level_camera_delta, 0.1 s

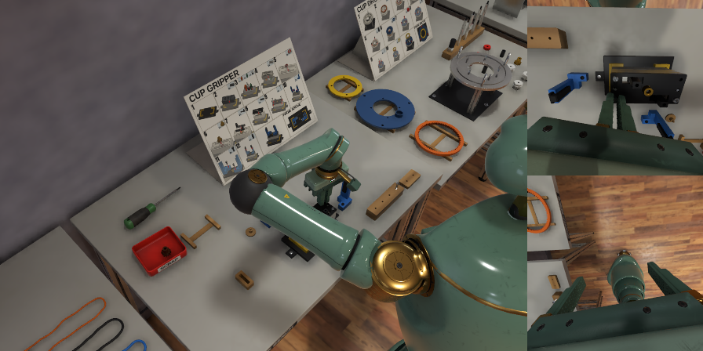R 756 952 880, 0 100 0, 82 0 -57, 110. L 161 1086 834, 0 100 0, -84 0 -54, 8. Base. Camera 1184, 0 76 65, 100 0 0

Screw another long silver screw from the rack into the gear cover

R500500500 L500499500500501500492 B500500500
